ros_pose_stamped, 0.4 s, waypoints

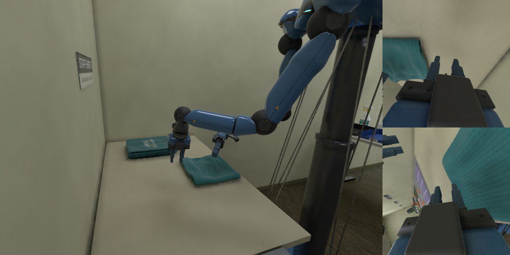R 425 -80 129, 25 77 -58, 6 -61 -79, 27. L 587 156 180, 16 -14 -98, 93 35 10, 32. Base. Camera 362 973 571, 18 -95 -27, -98 -20 3
right_pose: {position: {x: 0.4247, y: -0.0795, z: 0.1290}, orientation: {x: -0.889, y: 0.029, z: -0.128, w: 0.439}}
right_gripper: {position: 0.0274}
left_pose: {position: {x: 0.5868, y: 0.1556, z: 0.1795}, orientation: {x: 0.568, y: 0.816, z: -0.013, w: 0.108}}
left_gripper: {position: 0.0317}
base: {forward: 0.0000, left: 0.0000, turn_left: 0.000}

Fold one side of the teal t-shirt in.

right_pose: {position: {x: 0.3972, y: -0.0698, z: 0.1190}, orientation: {x: -0.935, y: -0.038, z: -0.108, w: 0.337}}
right_gripper: {position: 0.0324}
left_pose: {position: {x: 0.5652, y: 0.1359, z: 0.1595}, orientation: {x: 0.682, y: 0.724, z: -0.008, w: 0.103}}
left_gripper: {position: 0.0357}
base: {forward: 0.0000, left: 0.0000, turn_left: 0.001}
